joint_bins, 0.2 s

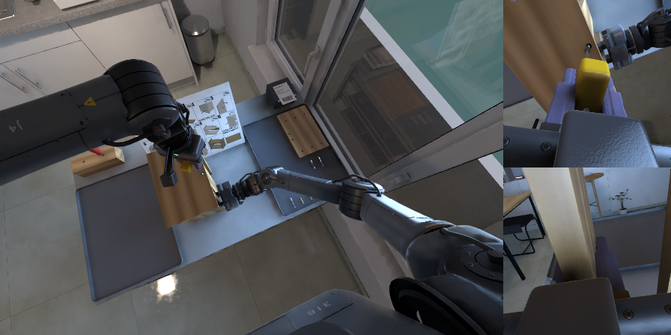R joints 25 18 -65 61 -33 43 9, 389 90 191, 2 100 -1, 100 -2 0, 20. L joints 108 15 -110 100 -72 14 139, 457 42 429, 0 0 -100, -58 -81 0, 26. Torso joints 657. Base. Camera 209 -21 962, 30 -13 -94, -40 -92 0

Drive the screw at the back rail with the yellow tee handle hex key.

128 128 128 128 128 128 128 1 130 127 125 129 131 129 155 0 128 128 128 128
